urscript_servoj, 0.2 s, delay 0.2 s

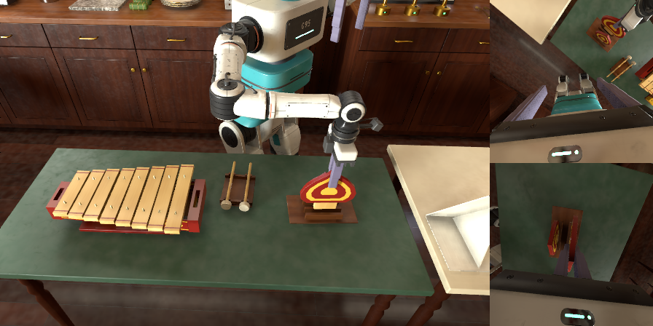R joints 86 51 -88 94 -93 89 -1, 494 -276 164, 0 0 -100, 71 -71 0, 12. L joints 123 9 -69 89 -55 112 -86, 305 -5 481, 0 0 -100, 0 -100 0, 128. Torso joints 379. Base. Camera 789 -952 871, -51 53 -68, 72 70 0
servoj([1.4982, 0.8836, -1.5355, 1.6445, -1.6206, 1.5509, -0.0243]) # right
rq_move(232) # right
servoj([2.1405, 0.1506, -1.2125, 1.5592, -0.9636, 1.9568, -1.5037]) # left
rq_move(0) # left
set_torso([0.379])
set_base([0.000, 0.000, 0.0000])

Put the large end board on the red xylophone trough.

servoj([1.5148, 0.8824, -1.5257, 1.6423, -1.6084, 1.5736, -0.0260]) # right
rq_move(254) # right
servoj([2.1405, 0.1510, -1.2123, 1.5603, -0.9635, 1.9564, -1.5031]) # left
set_base([0.000, 0.000, 0.0001])
